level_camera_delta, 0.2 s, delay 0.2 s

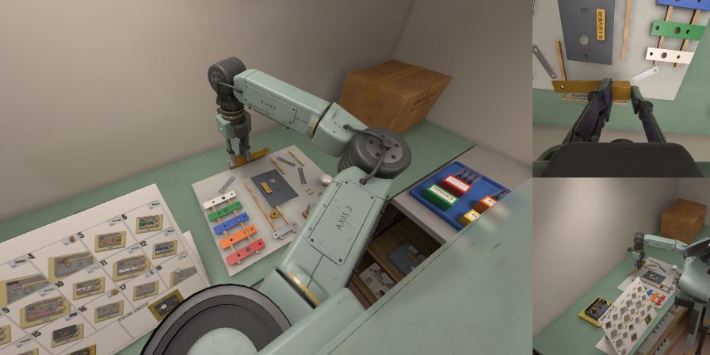R -91 421 478, -1 100 1, -81 0 -58, 29. Base. Head -30 48. Camera 545, 0 74 67, 100 0 0

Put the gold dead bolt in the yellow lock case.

R473497485500466499490 B500500500
